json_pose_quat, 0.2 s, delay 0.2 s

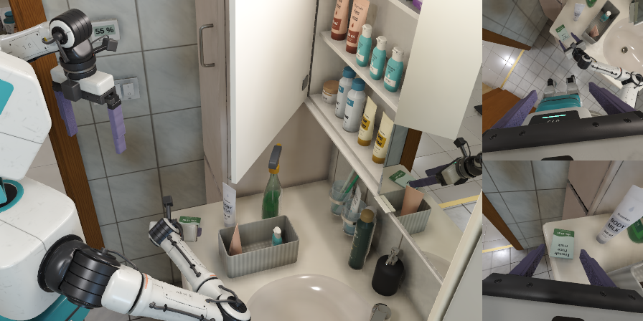R 507 -115 51, 65 26 -71, 37 -93 1, 86. L 300 -58 518, 0 0 -100, 0 -100 0, 128. Camera -333 -760 1170, 69 36 -63, 47 -88 0
{"right": {"position": [0.507, -0.115, 0.051], "rotation": [0.070, -0.908, -0.177, -0.374], "gripper": 0.086}, "left": {"position": [0.300, -0.058, 0.518], "rotation": [0.000, 1.000, 0.000, 0.000], "gripper": 0.128}}

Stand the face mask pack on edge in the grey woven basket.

{"right": {"position": [0.518, -0.111, 0.023], "rotation": [0.073, -0.908, -0.176, -0.374]}, "left": {"position": [0.299, -0.058, 0.518]}}
